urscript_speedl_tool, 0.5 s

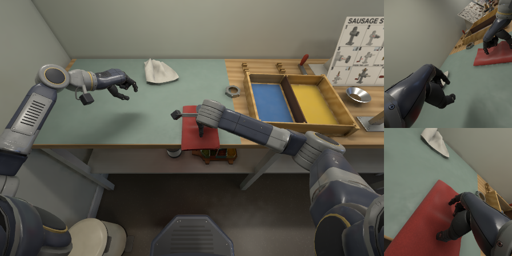R 37 554 403, 0 100 0, 0 0 100, 56, tips 15 -1 125, 15 96 125, 6 44 73, -10 41 65, -22 39 58. L -238 440 472, 25 94 25, -70 35 -62, 16, tips 15 -25 124, 15 -69 125, 6 -44 74, -10 -40 66, -22 -39 60. Base. Head 0 55. Camera 1430, 0 82 57, 100 0 0

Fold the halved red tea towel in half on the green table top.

speedl(in_tool([-0.001, -0.013, -0.002, 0.00, 0.00, 0.00]), a=5) # right
rq_move(90) # right
set_thumb([0.001, -0.009, 0.000]) # right
set_index([0.000, 0.009, -0.001]) # right
set_middle([0.000, 0.000, 0.000]) # right
set_ring([0.000, -0.002, 0.002]) # right
set_little([0.002, 0.000, 0.002]) # right
speedl(in_tool([0.000, 0.000, 0.000, 0.00, 0.00, 0.00]), a=5) # left
rq_move(212) # left
set_thumb([0.000, 0.000, 0.000]) # left
set_index([0.000, 0.000, 0.000]) # left
set_middle([0.000, 0.000, 0.000]) # left
set_ring([0.000, 0.000, 0.000]) # left
set_little([0.000, 0.000, 0.000]) # left
set_base([0.000, 0.000, 0.000])
set_head([0.00, 0.00])
